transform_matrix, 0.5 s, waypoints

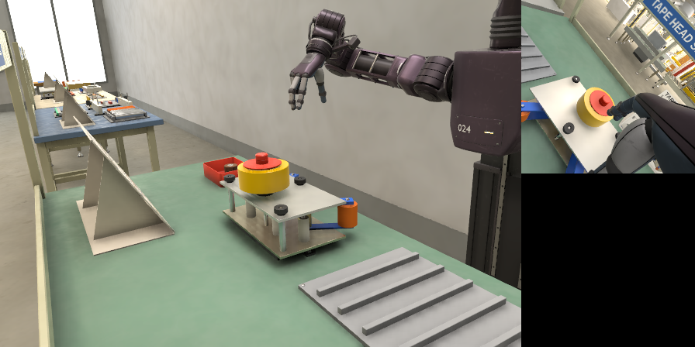R 400 -250 292, 0 0 -100, 96 27 0, 81, tips 13 -11 103, 20 88 105, 6 90 105, -9 34 55, -18 33 50. Base. Camera 968 615 445, -42 -86 -30, -89 46 -7
matrix: -0.273 0.962 0.000 0.400 0.962 0.273 -0.005 -0.250 -0.005 -0.002 -1.000 0.292; gripper: 0.081; thumb: 0.013 -0.011 0.103; index: 0.020 0.088 0.105; middle: 0.006 0.090 0.105; ring: -0.009 0.034 0.055; little: -0.018 0.033 0.050
base: 0.000 0.000 0.000

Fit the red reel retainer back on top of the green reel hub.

matrix: -0.273 0.962 0.000 0.401 0.962 0.273 -0.005 -0.249 -0.005 -0.002 -1.000 0.292; index: 0.020 0.090 0.105; middle: 0.005 0.090 0.105; little: -0.017 0.033 0.050
